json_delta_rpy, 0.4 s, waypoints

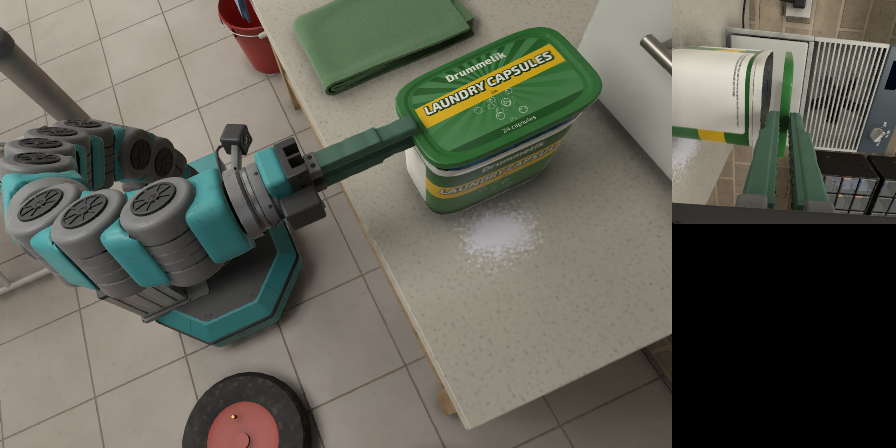R 426 -411 1018, 100 -1 0, 0 0 100, 8. Camera 313 -644 1397, 4 42 -91, 91 -39 -14

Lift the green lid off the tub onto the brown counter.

{"arm": {"position": {"x": -12.3, "y": -138.8, "z": -16.4}, "rotation": {"roll": 0.1, "pitch": 0.6, "yaw": 0.1}, "grip": 0.00}}
